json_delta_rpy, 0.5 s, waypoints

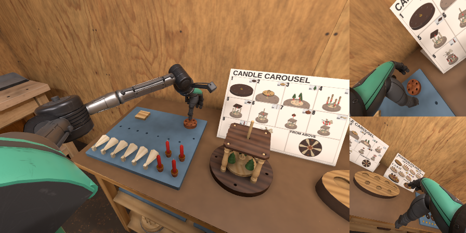R 382 -415 332, 25 0 -97, 97 0 25, 96, tips 15 -12 123, 21 106 124, 4 106 125, -13 107 122, -28 104 102. L 612 340 120, 1 2 -100, -99 -13 -1, 78, tips 15 0 125, 24 -94 126, 6 -94 125, -10 -40 66, -21 -39 60. Base. Head 36 32. Camera 108 53 508, 64 50 -58, 59 -80 -5

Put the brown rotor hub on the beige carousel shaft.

{"right": {"position": {"x": 0.1, "y": -0.2, "z": -0.2}, "rotation": {"roll": 0.2, "pitch": 0.4, "yaw": -0.1}}, "left": {"position": {"x": 12.4, "y": 33.2, "z": -56.2}, "rotation": {"roll": -0.6, "pitch": 0.0, "yaw": 0.5}, "thumb": {"thumb_x": 0.1, "thumb_y": 0.1, "thumb_z": 0.3}, "index": {"index_x": -0.4, "index_y": -0.4, "index_z": -0.1}, "middle": {"middle_x": 0.0, "middle_y": -0.1, "middle_z": 0.0}, "ring": {"ring_x": 0.2, "ring_y": -0.3, "ring_z": -0.2}, "little": {"little_x": 0.4, "little_y": 0.0, "little_z": 0.0}}, "base": {"forward": 0.2, "left": 0.1, "turn_left": 0.0}}
